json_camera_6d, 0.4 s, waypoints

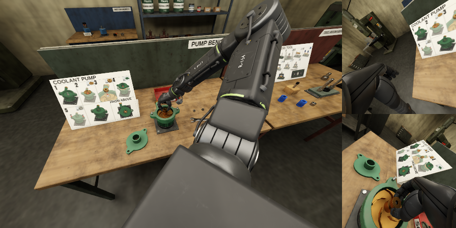R -37 -28 656, 0 67 74, -98 -16 14, 19, tips 11 21 104, 20 53 105, 5 52 105, -8 33 51, -17 33 47. L -476 108 298, 0 68 74, 83 42 -38, 81, tips 13 10 103, 18 -89 104, 3 -90 105, -11 -90 102, -24 -88 86. Base. Head -56 48. Camera 598, 0 -67 -74
{"right": {"position": [-0.037, -0.028, 0.656], "rotation": [-0.212, 0.727, -0.653, -0.977, -0.160, 0.140], "gripper": 0.019, "thumb": [0.011, 0.021, 0.104], "index": [0.020, 0.053, 0.105], "middle": [0.005, 0.052, 0.105], "ring": [-0.008, 0.033, 0.051], "little": [-0.017, 0.033, 0.047]}, "left": {"position": [-0.476, 0.108, 0.298], "rotation": [0.565, -0.608, 0.558, 0.825, 0.417, -0.381], "gripper": 0.081, "thumb": [0.013, 0.010, 0.103], "index": [0.018, -0.089, 0.104], "middle": [0.003, -0.090, 0.105], "ring": [-0.011, -0.090, 0.102], "little": [-0.024, -0.088, 0.086]}, "base": [0.000, 0.000, 0.000], "head": [-0.970, 0.830]}

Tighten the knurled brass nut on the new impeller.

{"right": {"position": [-0.036, -0.027, 0.656], "rotation": [-0.919, 0.212, -0.331, -0.381, -0.690, 0.616], "gripper": 0.005, "thumb": [0.014, 0.034, 0.101], "index": [0.019, 0.046, 0.103], "middle": [0.005, 0.046, 0.102], "ring": [-0.008, 0.033, 0.049], "little": [-0.018, 0.033, 0.044]}, "left": {"position": [-0.477, 0.108, 0.298], "rotation": [0.564, -0.610, 0.556, 0.825, 0.417, -0.380], "gripper": 0.081, "thumb": [0.013, 0.010, 0.103], "index": [0.018, -0.089, 0.104], "middle": [0.003, -0.090, 0.105], "ring": [-0.011, -0.090, 0.102], "little": [-0.024, -0.088, 0.086]}, "base": [0.000, 0.000, 0.001], "head": [-0.969, 0.830]}
